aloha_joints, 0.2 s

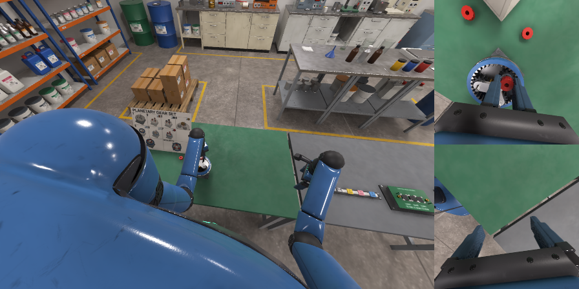R joints -4 21 94 3 -112 97, 561 -170 210, 6 6 -100, 100 -2 6, 94. L joints 24 7 96 0 -103 -145, 444 378 109, 0 0 -100, 86 -52 0, 26. Torso joints 811. Base. Camera 93 39 907, 50 31 -81, 53 -85 0
[0.419, 0.121, 1.670, -0.001, -1.794, -2.533, 0.28, -0.070, 0.369, 1.643, 0.058, -1.947, 1.686, 1.00, 0.811, 0.000, 0.000, 0.000]

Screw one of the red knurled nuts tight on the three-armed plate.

[0.418, 0.121, 1.677, -0.002, -1.801, -2.803, 0.44, -0.069, 0.368, 1.645, 0.058, -1.947, 1.685, 1.00, 0.811, 0.000, 0.000, 0.000]
